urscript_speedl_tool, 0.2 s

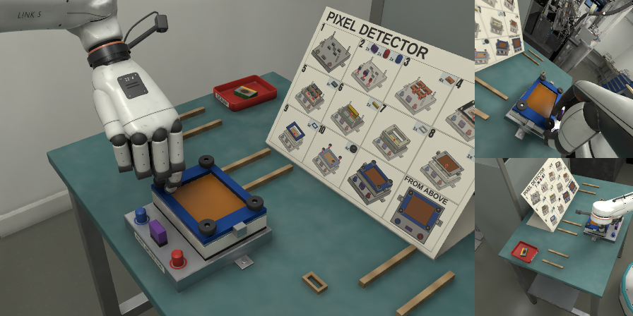R -137 516 662, 1 100 0, 58 -1 -82, 23, tips 22 36 176, 22 98 178, 9 62 105, -14 57 94, -30 55 85. Base. Camera 611, -1 59 81, 100 2 0

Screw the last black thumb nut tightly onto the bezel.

speedl(in_tool([0.000, 0.000, 0.000, 0.00, 0.00, 0.00]), a=5)
rq_move(214)
set_thumb([0.001, 0.008, 0.000])
set_index([0.000, -0.012, 0.002])
set_middle([0.000, 0.000, 0.000])
set_ring([0.000, 0.000, 0.000])
set_little([0.000, 0.000, 0.000])
set_base([0.000, 0.000, 0.00])
